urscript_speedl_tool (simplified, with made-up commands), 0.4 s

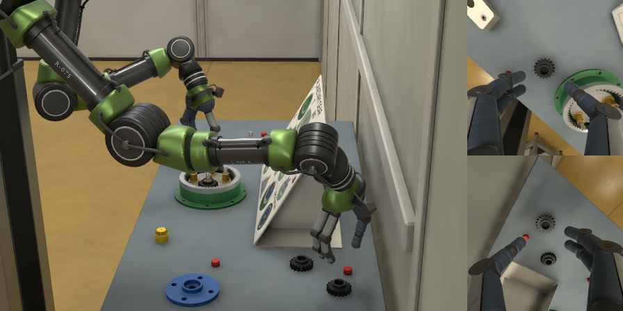R 194 751 1291, 0 100 0, -81 0 -58, 58, tips 0 -38 146, 12 37 147, -12 37 147. L -100 764 1891, 0 100 0, 68 0 -74, 58, tips 0 38 146, 12 -37 147, -12 -37 147. Base. Camera 852, -1 39 92, 100 2 0

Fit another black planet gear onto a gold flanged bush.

right: speedl(in_tool([0.000, 0.000, 0.000, 0.00, 0.00, 0.00]), a=5)
right: rq_move(136)
right: set_thumb([0.000, 0.000, 0.000])
right: set_index([0.000, 0.000, 0.000])
right: set_middle([0.000, 0.000, 0.000])
left: speedl(in_tool([0.000, 0.001, 0.050, 0.01, 0.01, -0.01]), a=5)
left: rq_move(137)
left: set_thumb([0.000, 0.000, 0.000])
left: set_index([0.000, 0.000, 0.000])
left: set_middle([0.000, 0.000, 0.000])
set_base([0.000, 0.000, 0.000])
